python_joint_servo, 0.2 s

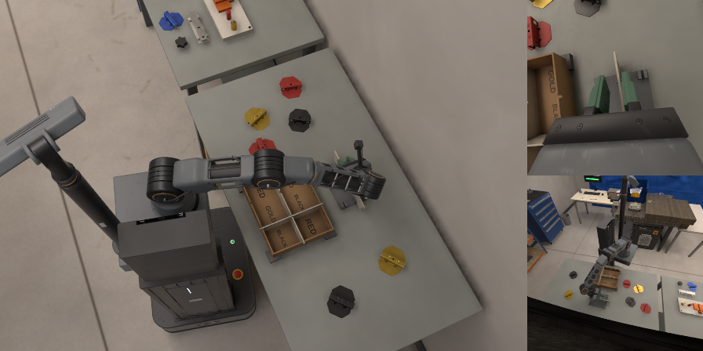R joints 100 67 49 43 87 58, 86 -583 94, 72 15 -67, 19 -98 -1, 22. Torso joints 533. Base. Camera -542 -162 1613, 38 -8 -92, -18 -98 2
arm.servo_j([1.749, 1.172, 0.852, 0.756, 1.522, 1.007])
arm.gripper.move(0.022)
torso.move(0.533)
base.move(0.000, 0.000, 0.000)

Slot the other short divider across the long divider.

arm.servo_j([1.742, 1.203, 0.791, 0.754, 1.553, 1.009])
